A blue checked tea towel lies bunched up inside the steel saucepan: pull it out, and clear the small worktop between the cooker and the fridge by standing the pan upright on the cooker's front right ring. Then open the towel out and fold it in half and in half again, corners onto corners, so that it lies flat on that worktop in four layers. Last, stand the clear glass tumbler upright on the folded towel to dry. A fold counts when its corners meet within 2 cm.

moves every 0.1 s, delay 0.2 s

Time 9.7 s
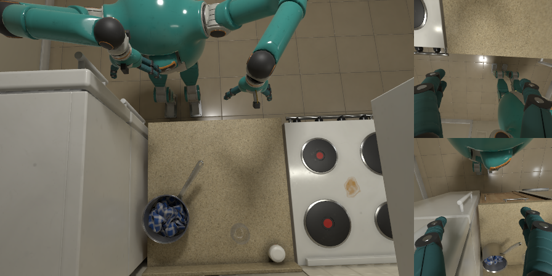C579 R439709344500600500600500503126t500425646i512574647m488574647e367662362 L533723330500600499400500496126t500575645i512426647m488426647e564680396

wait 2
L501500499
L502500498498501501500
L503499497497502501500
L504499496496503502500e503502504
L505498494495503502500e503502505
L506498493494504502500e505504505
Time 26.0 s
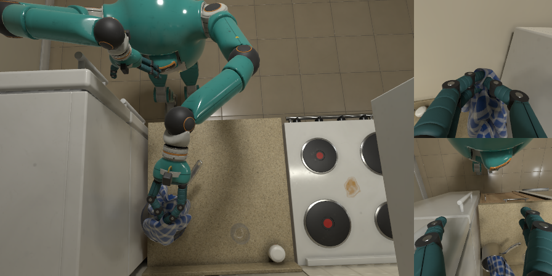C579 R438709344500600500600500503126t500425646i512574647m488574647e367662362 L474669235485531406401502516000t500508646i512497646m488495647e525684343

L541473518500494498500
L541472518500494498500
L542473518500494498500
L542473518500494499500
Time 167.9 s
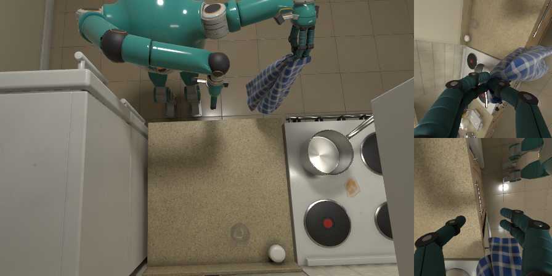C579 R504751340497599490506510599061t500460646i512538647m488538647e432681354 L566687348513571431478570568000t500516642i512503644m488503644e582710419

R521513509496506488500t500499500i500499500m500500501e503501501 L499499504501486500500e495486504
R519511508496505489500t500499500i500501500e502504498 L499499503501486500500e494485508
R516509506497504491500m500501500e503503500 L499498503500486500500e492484510
R511508505498503493500e503503500 L499499503500485500500e490483509
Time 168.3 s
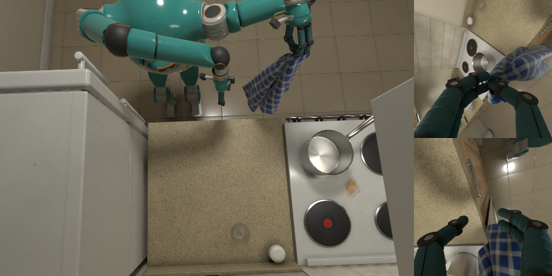C579 R515757344514597482520515597052t500465645i512534646m488534647e434680357 L566687350529572437462569561000t500516642i512503644m488503644e581705417

R506503502 L499498504500484500500e488481510
L498498503500484500500e485477513
L498497503500484500500e480474517
L499497503500483499500e477473517
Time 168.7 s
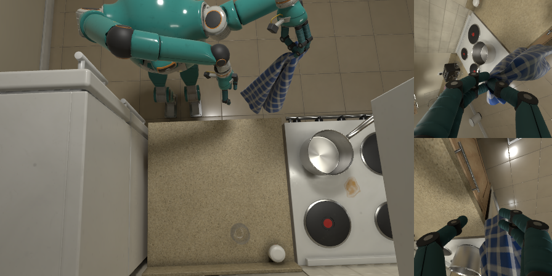C579 R520760346523595478526516595054t500464645i512535646m488535647e436681357 L567686351543572445449569551000t500516642i512503644m488503644e577697421

L499498503500483500500
L499498502500485500500
L499499502500489500500
L499499501500493500500
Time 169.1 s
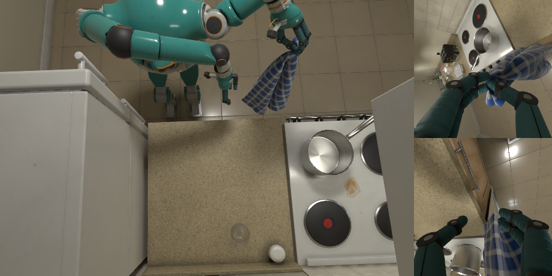C579 R520760346523595478525516595054t500464645i512536646m488535647e436681357 L566685353557572460437569534000t500516642i512503644m488503644e566684428

hold
hold
hold
hold
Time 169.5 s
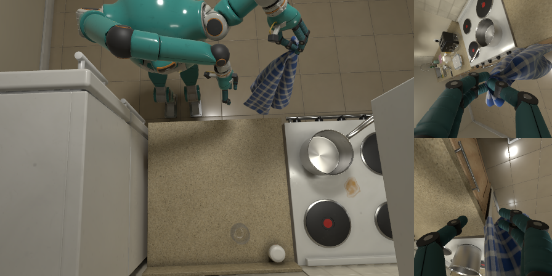C579 R520760346523595478525516595054t500464645i512536646m488535647e436681357 L566684354561572466434569529000t500516642i512503644m488503644e564681428

L500500501
L501500501
hold
hold
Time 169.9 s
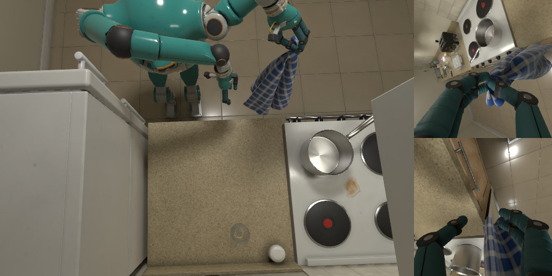C579 R520760346523595478525516595054t500464645i512536646m488535647e436681357 L566684354560572465434569529000t500516642i512503644m488503644e564682428

L500499500500499500500
hold
hold
hold
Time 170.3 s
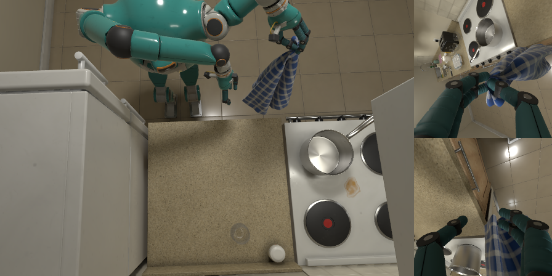C579 R520760346523595478525516595054t500464645i512536646m488535647e436681357 L566684354561572466434569529000t500516642i512503644m488503644e564682428

hold
hold
hold
hold
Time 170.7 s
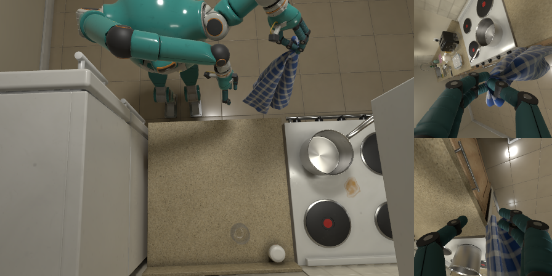C579 R520760346523595478525516595054t500464645i512536646m488535647e436681357 L566684354561572466434569528000t500516642i512503644m488503644e564681428

hold
hold
hold
hold
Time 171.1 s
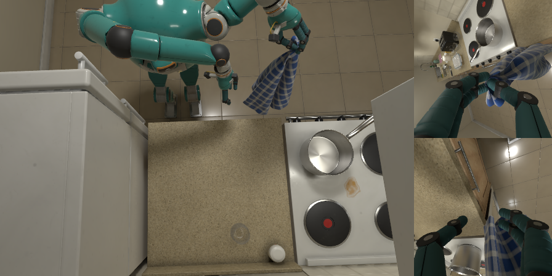C579 R520760346523595478525516595054t500464645i512536646m488535647e436681357 L566684354561572466434569528000t500516642i512503644m488503644e564681428

hold
hold
hold
hold
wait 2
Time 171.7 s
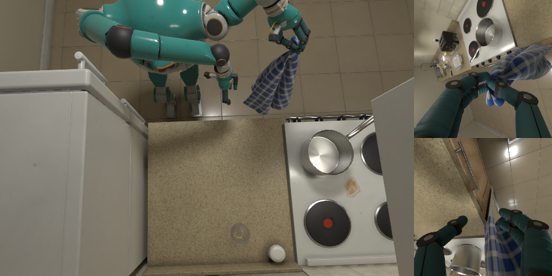C579 R520760346523595478525516595054t500464645i512536646m488535647e436681357 L566684354561572466434569528000t500516642i512503644m488503644e564681428

hold
hold
hold
hold
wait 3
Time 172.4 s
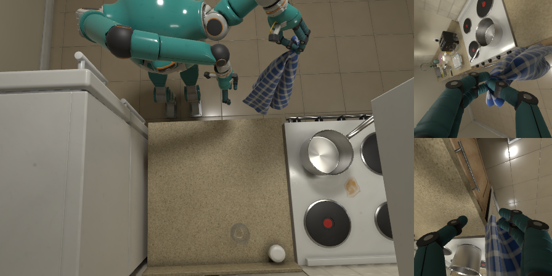C579 R520760346523595478525516595054t500464645i512536646m488535647e436681357 L566684354561572466434569528000t500516642i512503644m488503644e564681428

hold
hold
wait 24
R508502502499501495500
R517504504499503490500e503503500
